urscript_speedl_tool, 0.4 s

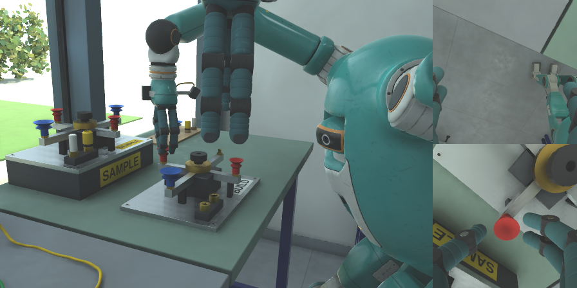R -113 224 810, 0 100 -1, 38 -1 -92, 40, tips 0 -29 145, 12 28 147, -12 28 147. L 12 62 361, 0 100 0, 4 0 100, 126, tips 0 75 145, 12 -74 147, -12 -74 147. Base. Camera 1150, 1 26 96, 100 -3 0

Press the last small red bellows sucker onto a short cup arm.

speedl(in_tool([0.000, -0.002, 0.027, 0.00, 0.00, 0.00]), a=5) # right
rq_move(178) # right
set_thumb([0.000, 0.000, 0.000]) # right
set_index([0.000, 0.000, 0.000]) # right
set_middle([0.000, 0.000, 0.000]) # right
speedl(in_tool([0.000, 0.000, 0.000, 0.00, 0.00, 0.00]), a=5) # left
rq_move(0) # left
set_thumb([0.000, 0.000, 0.000]) # left
set_index([0.000, 0.000, 0.000]) # left
set_middle([0.000, 0.000, 0.000]) # left
set_base([0.000, 0.000, 0.000])
